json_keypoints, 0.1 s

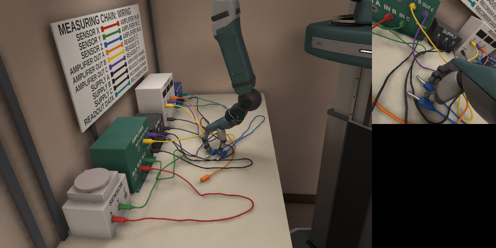R 332 -284 16, 16 7 -99, 46 -89 1, 27, tips 15 27 124, 24 67 125, 6 71 125. Base. Camera 751 503 567, -34 -83 -44, -91 41 -9
{"arm": {"points": [313.7, -293.1, 134.4, 321.6, -263.5, 16.0, 343.3, -305.2, 16.4], "thumb": [15.0, 26.9, 124.5], "index": [23.7, 66.7, 125.1], "middle": [6.5, 71.2, 125.2]}, "base": [0.0, 0.0, 0.000]}

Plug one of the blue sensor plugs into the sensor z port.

{"arm": {"points": [313.2, -293.7, 132.4, 321.9, -265.3, 14.2, 341.7, -303.4, 14.3], "thumb": [15.0, 30.9, 124.5], "index": [23.7, 64.7, 125.1], "middle": [6.5, 69.2, 126.2]}}
